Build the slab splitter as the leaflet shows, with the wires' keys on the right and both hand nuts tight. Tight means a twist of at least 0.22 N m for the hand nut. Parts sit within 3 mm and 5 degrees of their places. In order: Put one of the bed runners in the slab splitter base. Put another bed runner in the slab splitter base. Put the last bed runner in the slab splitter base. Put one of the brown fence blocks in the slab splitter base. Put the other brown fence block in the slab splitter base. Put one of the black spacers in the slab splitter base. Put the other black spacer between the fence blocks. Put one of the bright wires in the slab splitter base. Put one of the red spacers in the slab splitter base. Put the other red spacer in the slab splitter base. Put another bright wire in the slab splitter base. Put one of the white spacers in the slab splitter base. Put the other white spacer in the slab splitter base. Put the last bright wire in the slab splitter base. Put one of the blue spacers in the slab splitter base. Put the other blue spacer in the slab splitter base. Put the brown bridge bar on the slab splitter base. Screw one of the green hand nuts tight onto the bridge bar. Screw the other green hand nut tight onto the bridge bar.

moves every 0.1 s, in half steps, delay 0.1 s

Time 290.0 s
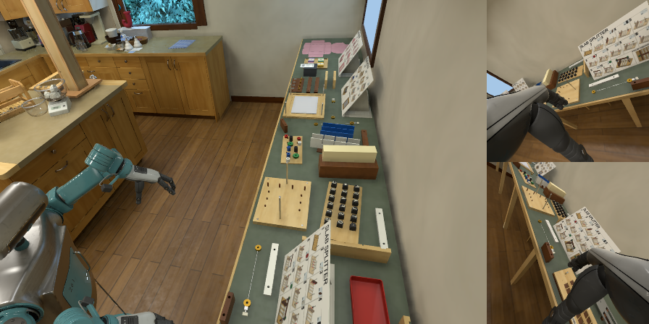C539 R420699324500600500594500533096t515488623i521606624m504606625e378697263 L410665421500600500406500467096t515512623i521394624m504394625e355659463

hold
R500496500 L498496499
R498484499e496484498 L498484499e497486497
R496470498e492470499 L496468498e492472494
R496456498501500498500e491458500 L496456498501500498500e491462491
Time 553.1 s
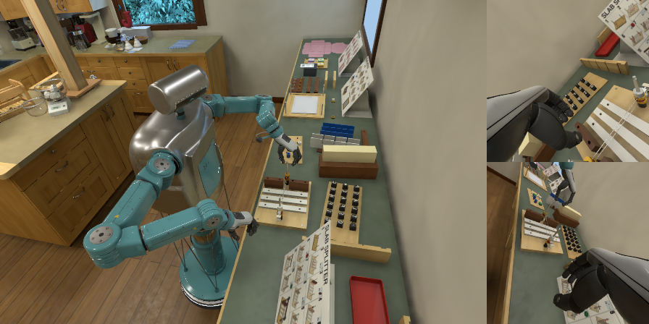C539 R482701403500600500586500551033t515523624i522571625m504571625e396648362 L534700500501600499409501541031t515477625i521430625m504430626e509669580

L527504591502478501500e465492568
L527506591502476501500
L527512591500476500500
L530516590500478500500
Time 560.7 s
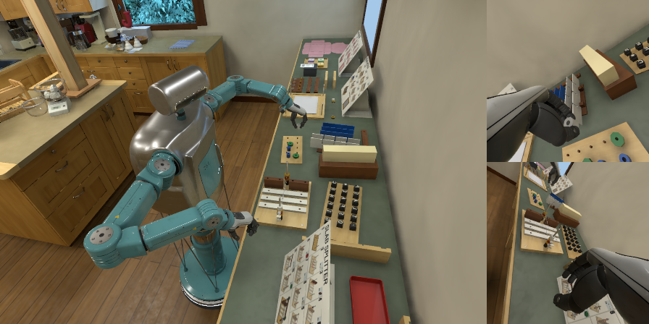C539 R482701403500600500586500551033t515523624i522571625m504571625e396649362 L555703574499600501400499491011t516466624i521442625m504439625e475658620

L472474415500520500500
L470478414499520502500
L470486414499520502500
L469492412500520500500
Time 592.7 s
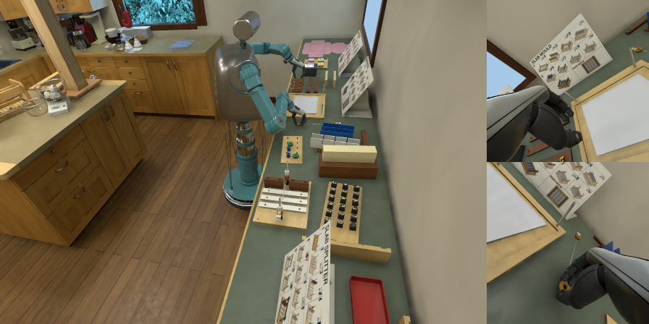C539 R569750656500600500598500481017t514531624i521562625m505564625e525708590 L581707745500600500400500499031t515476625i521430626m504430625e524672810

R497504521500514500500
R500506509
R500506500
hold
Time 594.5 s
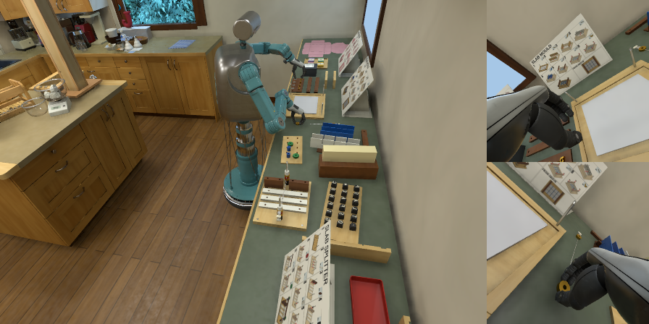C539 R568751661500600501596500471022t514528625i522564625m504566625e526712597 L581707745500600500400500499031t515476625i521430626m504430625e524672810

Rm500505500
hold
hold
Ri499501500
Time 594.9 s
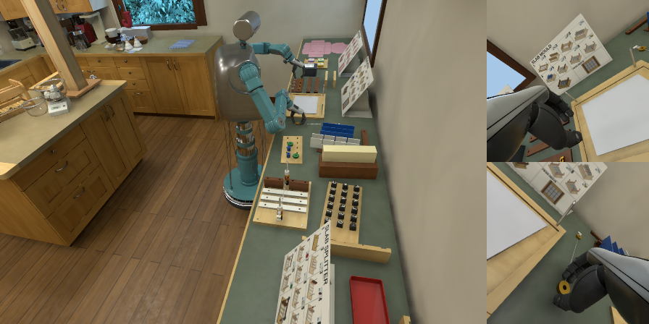C539 R568751661500600501596500471034t515522625i522571625m504571625e526712597 L581707745500600500400500499031t515476625i521430626m504430625e524672810

hold
R500494500
R500484500
R500474500e515494500
R500470500
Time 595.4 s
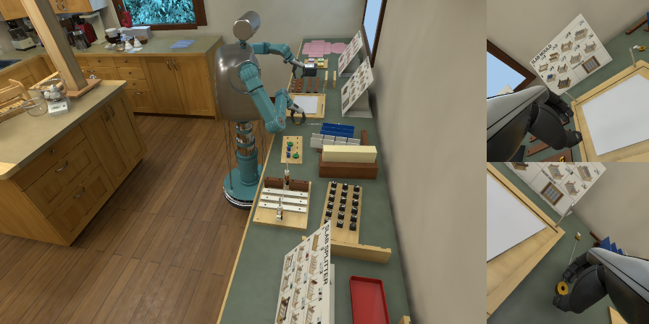C539 R568748661500600501596500471035t515521625i521571625m504571625e526712597 L581707745500600500400500499031t515476625i521430626m504430625e524672810

R500474500
hold
hold
hold
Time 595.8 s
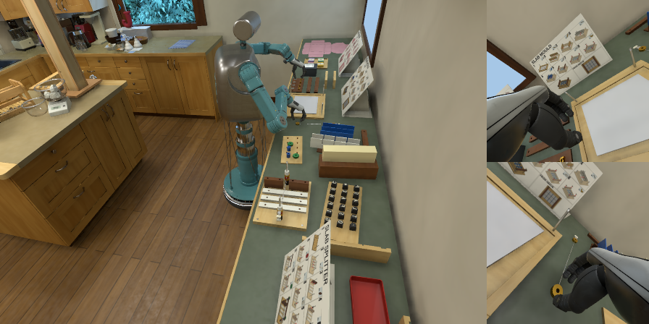C539 R568744661500600501596500471035t515521625i521571625m504571625e528711598 L581707745500600500400500499031t515476625i521430626m504430625e524672810

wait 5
R508482497500486500500
R518466495500470500500
R527462493500464500500
R531466494500464500500
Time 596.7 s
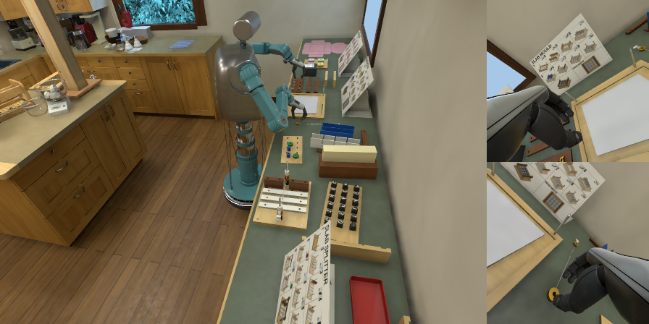C539 R570741660500600501598500481035t515521625i521571625m504571625e530709595 L581707745500600500400500499031t515476625i521430626m504430625e524672810

R536470494500466500500
R541472492500466500500 L498500495t500502500i500498500m500498500
R542476490500466500500 L493498466500502500500
R543480491500464500500 L486496437500504500500
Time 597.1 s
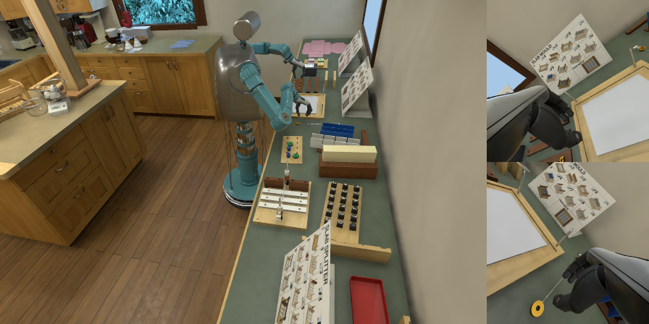C539 R577734659500600500600500506035t515521625i521571625m504571625e534701588 L581707744500600500400500499031t515476625i521430626m504430625e524672809

R543484491500464500500 L483496420500504500500
R544486489502466501500 L480500417500504500500
R544488489502466501500 L479502419500504500500
R543490491500466500500e512464483 L481504419500504500500e549510434
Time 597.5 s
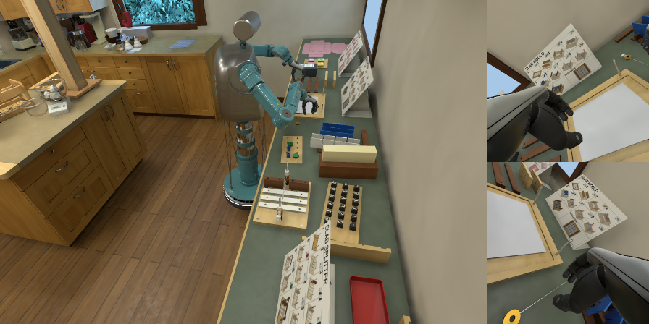C539 R587731657499600500595501532035t515521625i521571625m504571625e536693582 L577707729501600500400501502034t515478625i521428626m504428625e534675799

R543492491501466498500 L486506419500504500500e546506431
R546494490501466498500 L488506418500504500500
R546496490500464500500 L488506418500506500500
R546498490500464500500 L488506420
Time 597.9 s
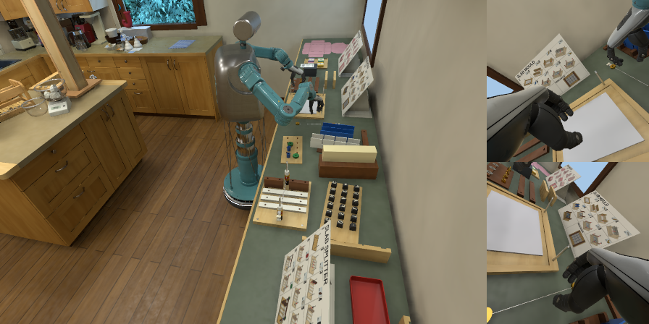C539 R596729655500600500583500555035t515521625i521571625m504571625e539687579 L574708712500600500400500504034t515478625i521428626m504428625e544677784

R546504490500466500500 L487512422500504500500
R546506490500466500500 L485516421500506500500e523494429
R545508492500464500500 L486518419e526474433
R545510492501464498500 L488520420500504500500e526466433
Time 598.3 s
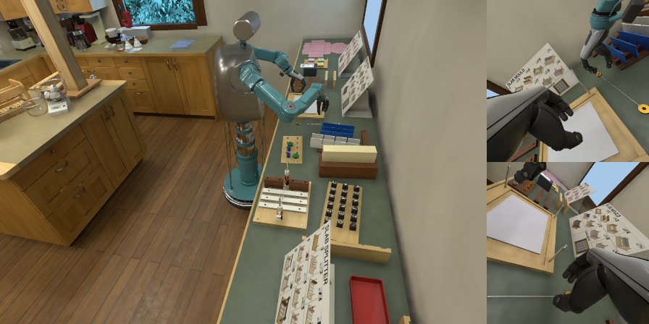C539 R606729653499600499567501575035t515521625i521571625m504571625e543684581 L571710695500600500400500508034t515478625i521428626m504428625e549679768

R543514491501464498500 L489526423499504502500e515484432
R543516491500466500500 L490532425497506501500e505504434
R542520495500466500500 L490538430498506499500
R539528496498466499500 L490544434
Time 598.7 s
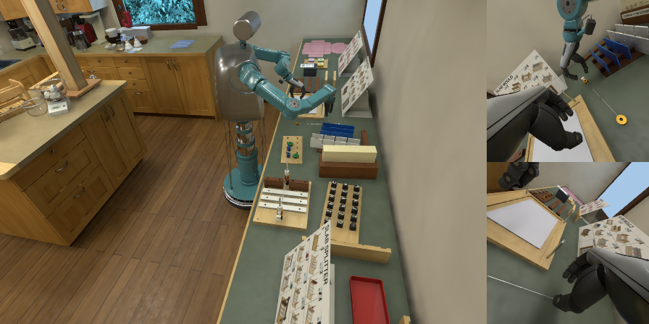C539 R616732651499600500545500589035t515521625i521571625m504571625e549684588 L569716678500600500401500511034t515478625i521428626m504428625e553675754

R533534495499470497500 L495552438500504500500e482534446
R524538495501476498500 L498560445500506500500e478540455
R516542498 L500568456e473552466
R512542499498496499500 L499574467498504499500e465566476
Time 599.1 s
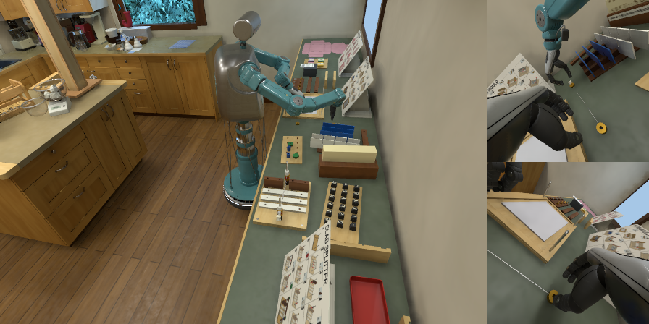C539 R623739650500600500525500597035t515521625i521571625m504571625e555685598 L568727665500600501401500514034t515478625i521428626m504428625e550681741

R505526498 L502578477498504499500e457572488
L502576486498504499500e457566494
L500550496e470540500
L500518500e488516503
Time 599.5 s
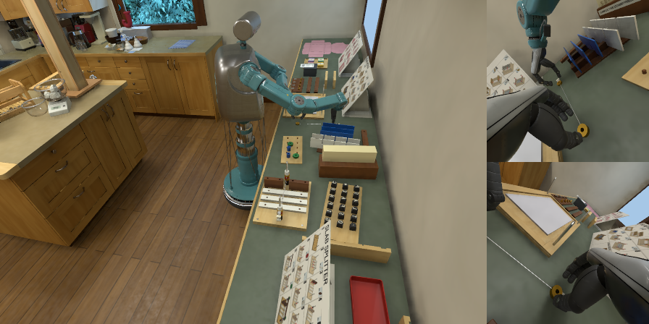C539 R624744650500600500523500597035t515521625i521571625m504571625e556687602 L568743659500600501401500517034t515478625i521428626m504428625e542695737

R500502500
hold
hold
hold
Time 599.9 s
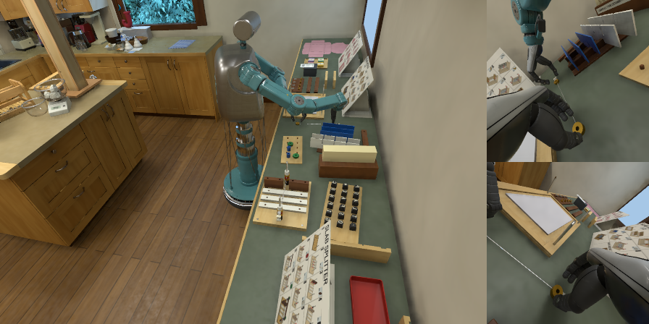C539 R624744650500600500523500597035t515521625i521571625m504571625e556687602 L568745659500600500402500517034t515478625i521428626m504428625e540697737

L500500500
hold
hold
L499500497
hold
L500500500
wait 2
R502508501 L500508500
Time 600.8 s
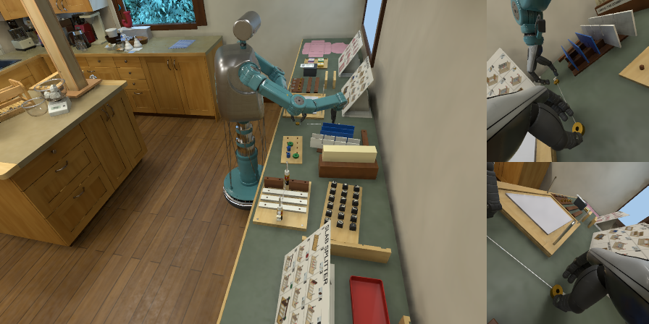C539 R624744650500600500523500597035t515521625i521571625m504571625e556687602 L568745659500600500402500517034t515478625i521428626m504428625e540697737

R502516501 L500518500
R501522498 L499522502
R501522498 L499520502e488516501
R501522498 L499520502e484520502
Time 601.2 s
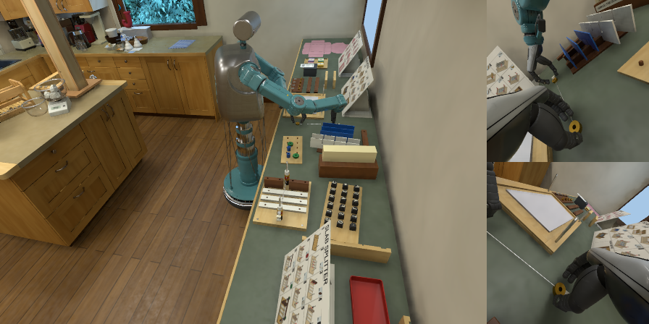C539 R624748650500600500523500597035t515521625i521571625m504571625e556688603 L568748659500600500402500517034t515478625i521428626m504428625e539698737

R503520499 L500520500e484518502
R503512499 L500514500e489510500
R500504500 L500506500500502500500e496504500
Rt500501500
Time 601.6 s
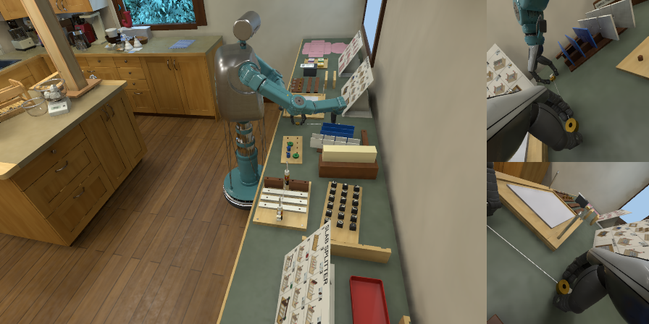C539 R625751650500600500523500597035t515521625i521571625m504571625e556689605 L568751659500600500402500517034t515478625i521428626m504428625e537701737

Rt500504500i501497500m500498500 Lt500496500i500504500m500503500
Rt500506500i500495500m500495500 Lt500494500i500506500m500505500
Rt500506500 Li500506500m500505500
Rt500506500i500495500m500495500 Lt500494500i500507500m500505500
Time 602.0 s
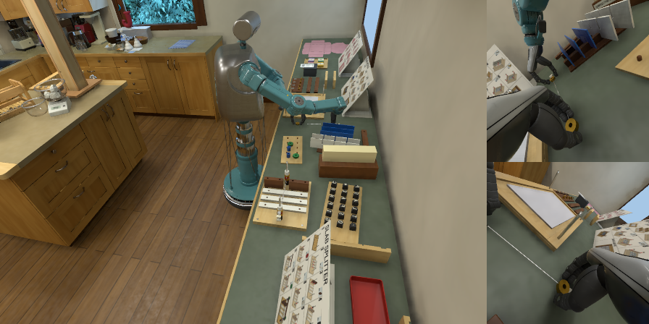C539 R624751649500600500523500597029t515524625i521568625m504568625e556689605 L568751659500600500402500518029t515476625i521432626m504431625e537702737

Rt500506500i500495500m500495500 Lt500493500i500506500m500505500
Rt500506500i500495500m500495500 Li500507500m500505500
Rt500506499i500497500m500495500 Lt500493499i500507499m500505500
Rt500501499i500500499m500498500 Lt500492499i500501499m500500499
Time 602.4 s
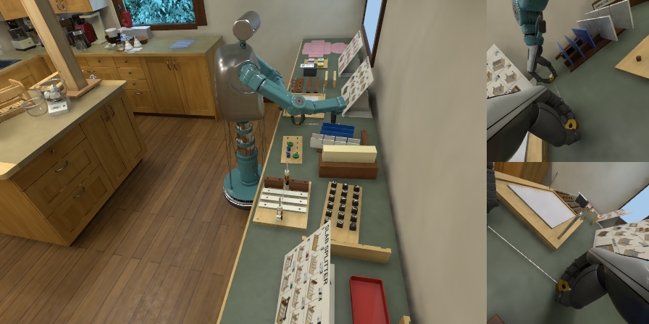C539 R624751649500600499523501597021t515528625i521564626m504563625e556689605 L568751659500600500402500518020t515472625i521438626m504436626e537701737

Rt501510497i500495498m500498499 Lt501493498i500505498m500502499
Rt501517495i500490497m500496498 Lt501486496i499509497m500504498
Rt502523493i499486496m500494497 Lt502479493i499515495m500508497
Lt502478493i499515495
L501504503
R502496501 L499496502
R502486501 L499488502
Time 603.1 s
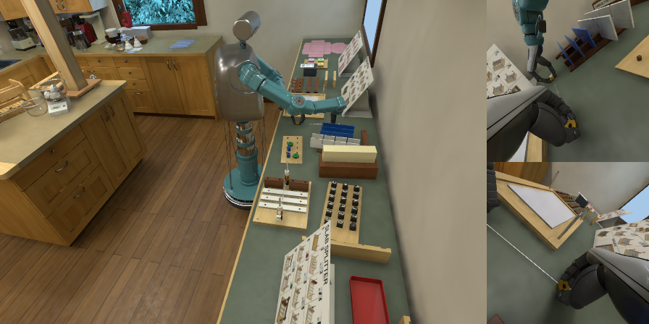C539 R624751649500600500523500597017t516530624i521563625m504562625e556689605 L568751659500600500402500518016t515469625i521440626m504437625e537702737

R502478501t501518495i500489497 L500480500t501482495i499513496
R501476498t500515495i500490497m500495498 L497478501t501486495i499511496m501505498
R501478498t500514496i500491497m500496498 L497478501
R500480500t500515496i499490497m500495498 L500480500i499511496
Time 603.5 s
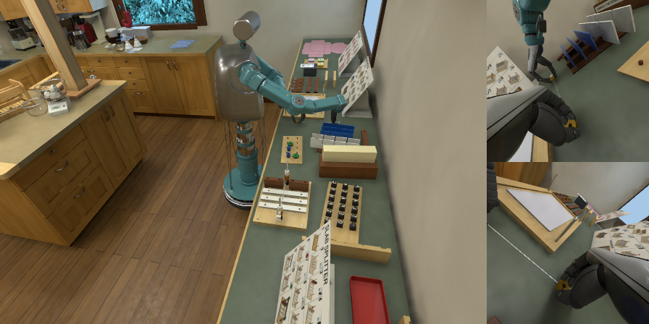C539 R624747649500600500523500597018t516530625i522563626m504562625e556688603 L568747660500600500402500518016t515469625i521439626m504437625e537701738

R500488500t500517495i499489497 L500486500t501484495i499512496m500506498
Rt500519494i499487496m500494498 Lt501485496i499511497
Rt500514496i499490497m501495498
hold
Ri499491497
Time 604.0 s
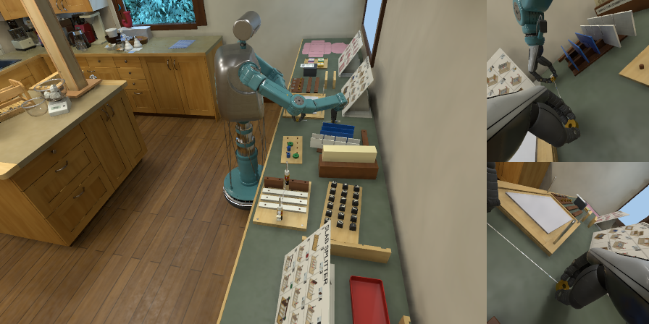C539 R624745649500600500523500597018t516530625i521563626m504562625e556687602 L568745660500600500402500518016t515469624i521439626m504437625e538700738

Rt499514496
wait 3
R502482501 L500484500
R502464501 L500468500
R502456501t499515496i499490497m500495498 L500460500
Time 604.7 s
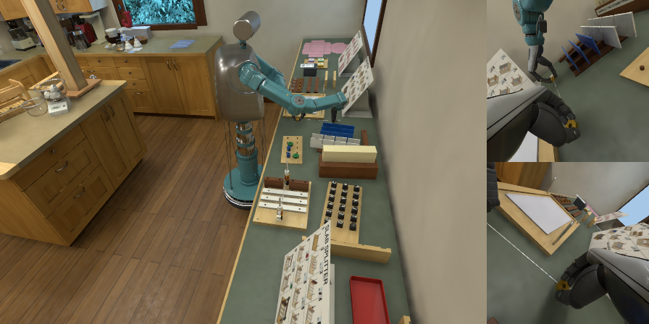C539 R625743650500600500523500597018t516530625i521563626m505562625e556686602 L568743660500600500402500518016t515470624i521439626m504437625e538700738

R499458502t499517494i499489496 L497460501e514482498
R501458503t500519494i499487496m500494498 L497460501e522472499
R501458503t500520493m500493497 L497458503t500486496e526466501
R501458503 L496460505e522470501
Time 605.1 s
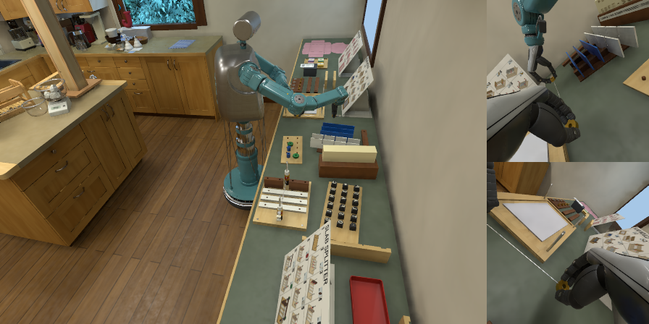C539 R624734650500600500523500597017t516530625i521563625m504562625e557684599 L568734660500600500402500518016t515469624i521439626m504437625e541696738

R498458504 L496460505t500484495i499513495e519468502
R498458505 L497460507t500482494i499514494m501507497e523462503
R499458506 L498460510t501480494i499515494m501508497e525456509
R498460505500506500500 L497462516500506500500e526454520
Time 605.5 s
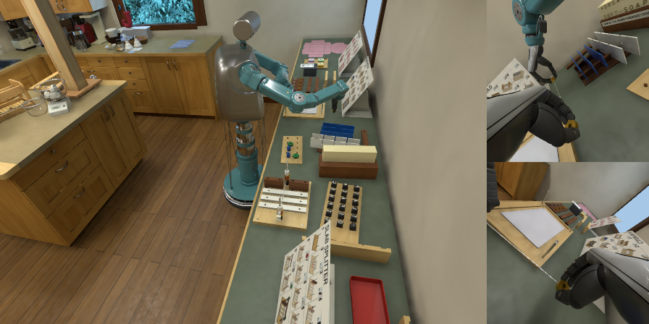C539 R624725651500600500523500597017t516530624i521563626m504562625e557680598 L567725661500600500402500518016t515469624i521440626m504437625e546688738

R495460502500514500500 L498462525500514500500e527452534
R491460500500518500500 L497462531502518501500e525452546
R490462498500520500500 L499462537502520501500e518460552
R489464500500522500500 L502464540500522500500e511472558
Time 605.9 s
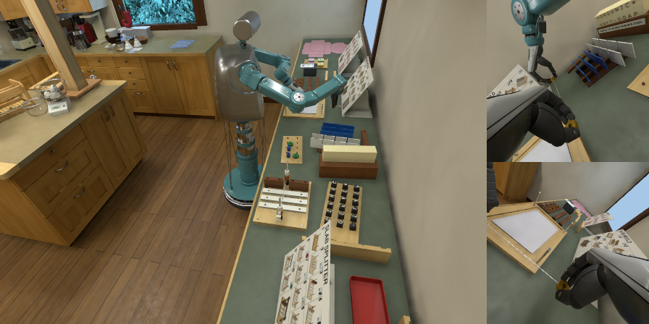C539 R622717652500600499532501595017t516531624i521563626m504562625e556678594 L567717667501600500404501528016t515469625i520440626m504437625e552678745

R488466503500522500500 L503466543499522502500
R485470509500522500500 L501470547499522502500t500486496i500511497m500506498
R484472511502522501500e491486481 L500474548500522500500
R482476512500522500500 L501476551500522500500t500485495i500512496
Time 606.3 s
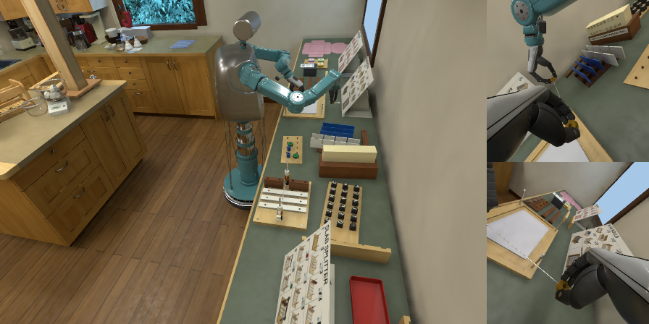C539 R619710653500600499548501588017t515530624i521563626m504562625e554676590 L567710676500600500410501543016t515469625i521439626m504437625e553674758

R482478512500520500500t499519494i500487495 L502476554500522500500t500486496i500511496e488494567
R483480514500520500500 L503480556500522500500e482498569
R483484519500522500500 L505484557502522501500
R482486520500522500500 L506488555502522501500
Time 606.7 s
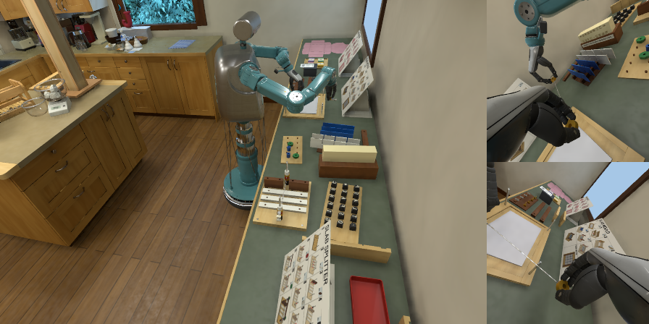C539 R615706655500600499561501579017t515530624i522562625m504562625e553674587 L568706688501600499418501557015t514469625i522440626m503437626e551672772

R479488521500520500500 L509490554499520502500
R479488521500520500500 L509490554499520502500
R479490523500520500500 L508492556500522500500
R478492525500520500500 L509492554500522500500
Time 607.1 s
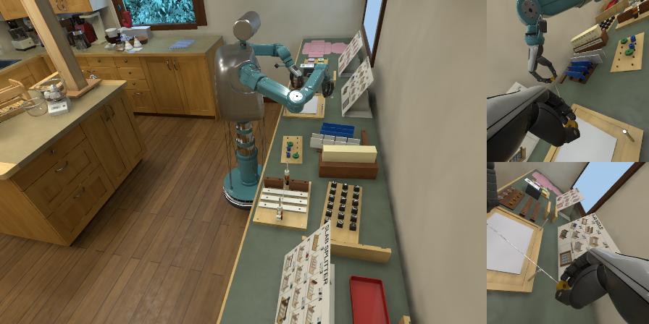C539 R611703660500600500573500568017t515530624i522562625m504562625e553674587 L569704699500600499428501569015t514469625i522441625m503437626e545670786

R476494524500520500500 L509496554500522500500
R475496526500520500500 L511496553500520500500
R476496529500520500500 L511498553500520500500
R478498530500520500500 L511498553500522500500
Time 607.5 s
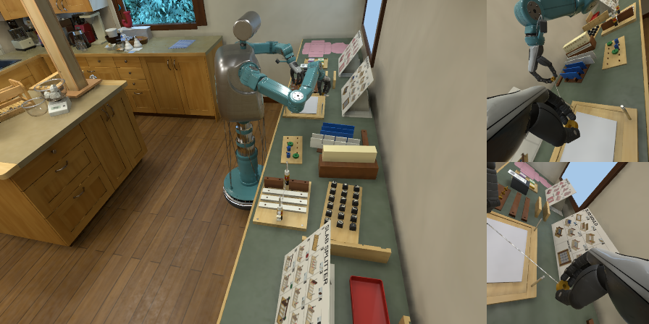C539 R606702665500600499583500556017t515530624i522562625m504562625e554674589 L571703711501600499439501579015t514469625i522441625m503437625e538668798

R478498530500520500500 L512498551500522500500i498509497m501506497
R476498529500522500500 L512500551500522500500
R474498530500522500500 L513500550500522500500
R473500532500520500500 L513500550502522501500e477488523
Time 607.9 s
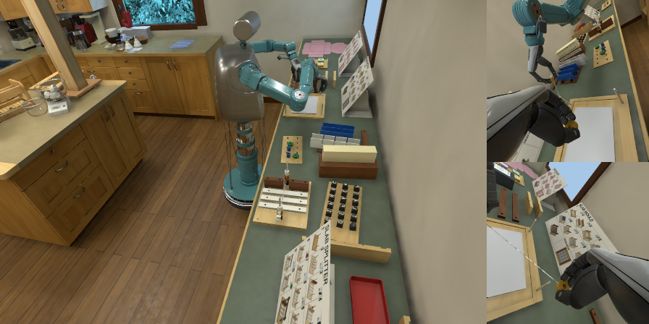C539 R601702672500600500591500542017t515530624i522562625m504562625e557676594 L574702722501600499453501588015t514469625i521441625m504438625e530667806

R475500532499520502500 L513500550502522501500
R475500532499520502500 L513500550500522500500t501483495i499511496
R474500534500520500500 L514502548500522500500t501485496i499509497m501504499
R473500536500520500500 L515502546500522500500
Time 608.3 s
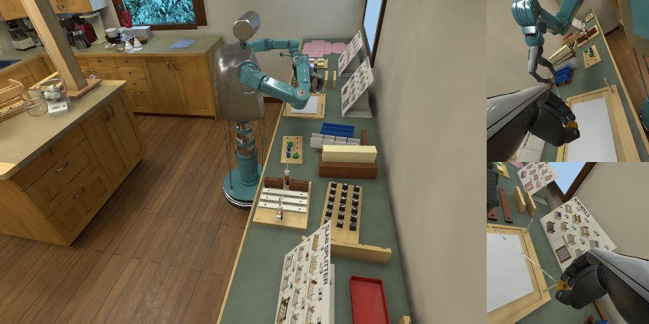C539 R596702678500600499596501527017t515530624i522562625m504562625e561677602 L576702732500600499468501595015t514469625i521441625m504438625e526665810

R474500534498520499500e519500550 L515502544500522500500
R473500536498520499500e519488550 L515504544502522501500t501483494i500511496m501505498
R475500537500520500500e519482546 L516504542502520501500t502481494i500512496
R485498524e511486529 L510502526500512500500t501483495i499511496
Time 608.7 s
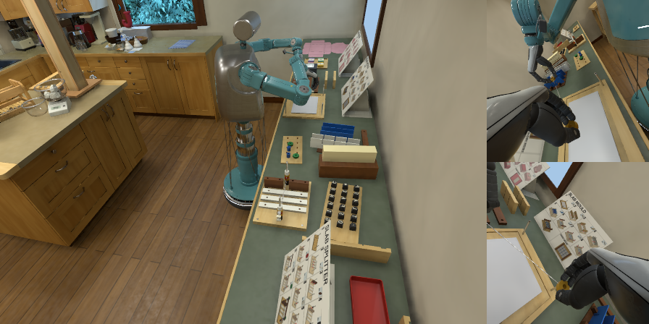C539 R590702686500600499599500512017t515530624i522562625m504562625e564677612 L580703742500600499483501599015t514470625i521441625m504438625e524666811

R494500508500504500500e504496511 Lt501481494i499511496
Re502498501 Lt501479493i498512495m500506498
hold
Lt502479493
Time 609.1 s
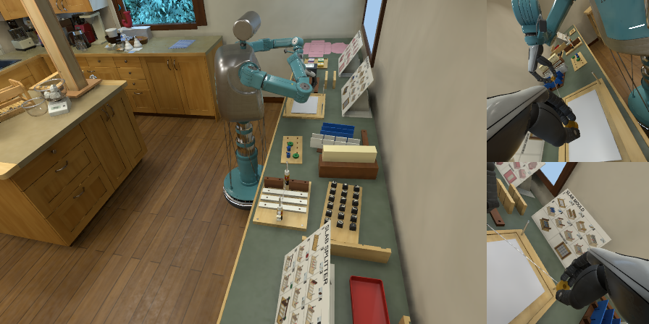C539 R589702688500600499600500508017t515530624i522562625m504562625e566675616 L581703744500600498486502599014t514469625i521442625m504438625e524666811

hold
hold
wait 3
R500498500 L500496500
R499498497e502488495 L500492500
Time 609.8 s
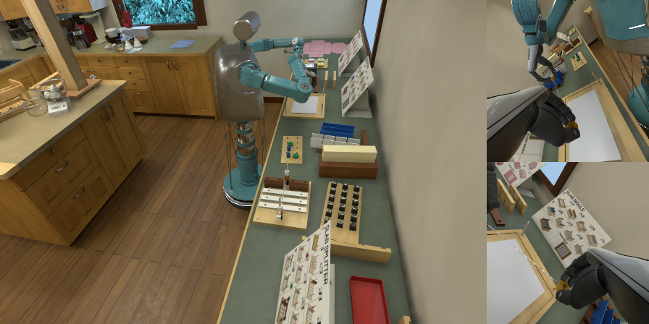C539 R589702688500600499600500508017t515530624i522562625m504562625e566675616 L581703744500600499486502599014t514469625i521442625m504439625e524666811

Re503486493 L500492500
R501498498 L500496500502502501500
hold
hold
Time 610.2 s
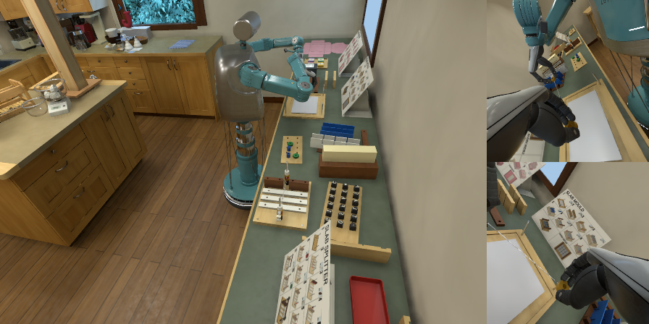C539 R589702688500600499600500508017t515530624i522562625m504562625e566673615 L581702744500600499487501599014t514469624i521441625m503438625e525666811

B500499500
B497494498
B493485494
L497500497 B489474489
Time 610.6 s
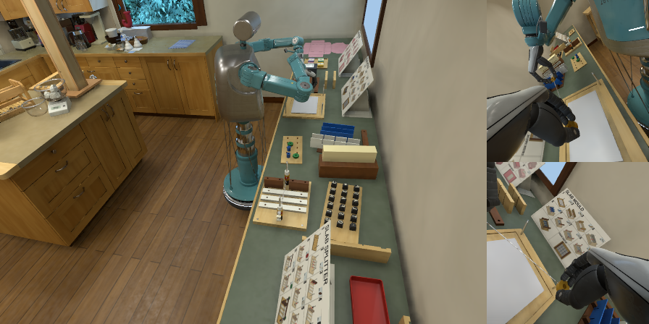C539 R588702686500600499600501508017t515530624i522562625m504562625e566673614 L581702743500600499487501599014t514469624i521441625m503438625e525666810

B484463485
Rt501519494i498487496m501492496 B480455482
B477449480
B475445478
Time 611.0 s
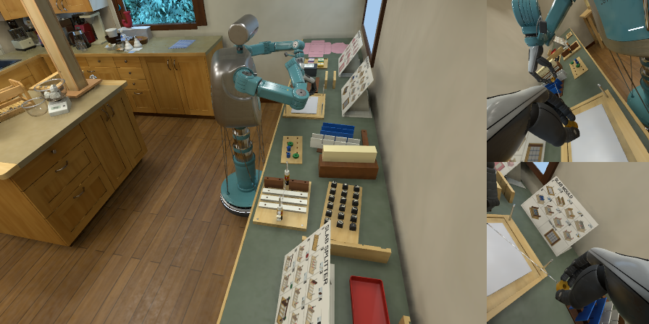C539 R582702662500600499600500503017t515530624i521562625m504562625e558673594 L577702719500600499492501600014t514469624i521441625m503438625e525666792

B474443476
B474443476
B475445477
B477448479
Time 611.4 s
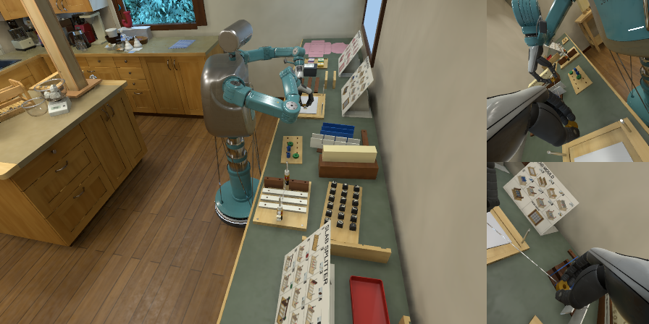C539 R571702627500600499600500496017t515530624i521562625m505562625e542673562 L570702684500600499499501600014t514469624i521441625m503438625e523666761

B480454482
B483462485
B487471488
B491481492
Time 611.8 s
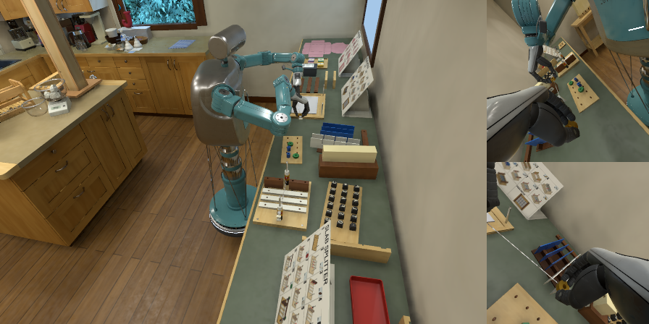C539 R561702602500600499600500490017t515530624i521562625m505562625e527673537 L563702659500600499505501600014t514468624i521441625m503438625e520666737

B496491496
B499496498
B500491498
Lt501481493m501507497 B498482497
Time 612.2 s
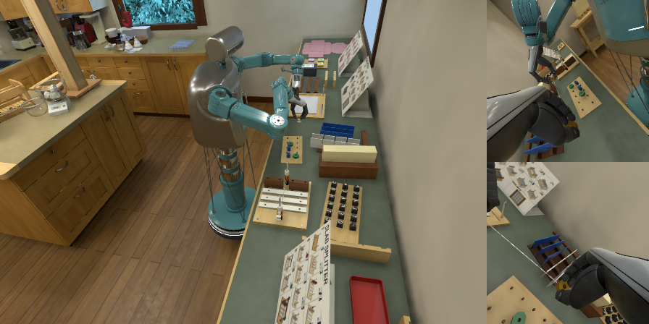C539 R559702597499600499599500489017t515530624i521562625m505562625e523673530 L562702654500600499506501600014t514468624i521441625m503438625e520666730

B497473495
B495465493
B494458491
B494452490
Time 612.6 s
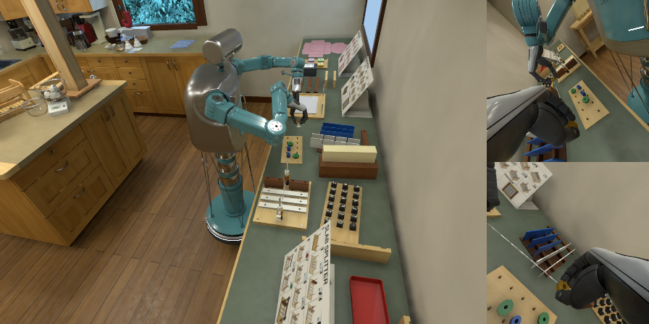C539 R556702582499600499599500487017t515530624i521562625m505562625e520673518 L560702639500600499508501600014t514468624i521441625m503438625e519666718

B494447489
B493442488
B492438487
B491435487
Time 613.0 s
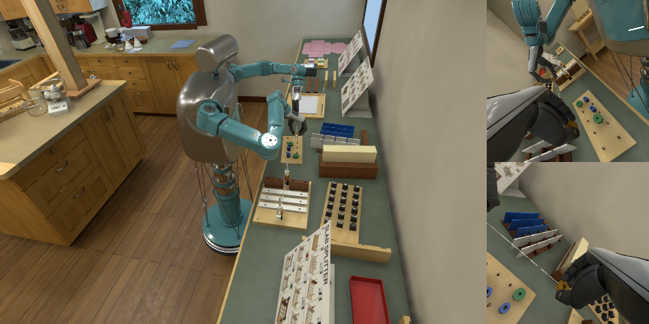C539 R550702554499600499599500484017t515530624i521562625m505562625e512673493 L556702611500600499511501599014t514468624i521441625m503438625e518666693

B491434486
B491433486
Rt499519494 B491432486
B491433486
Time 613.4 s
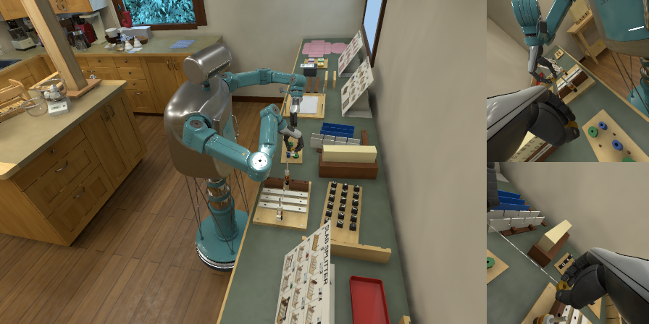C539 R540702520499600499598500479017t515530624i521562625m505562625e500673461 L549702577500600499516501599014t514468624i521441625m503438625e514666661

B492436487
B492439488
B492442488
B493447489
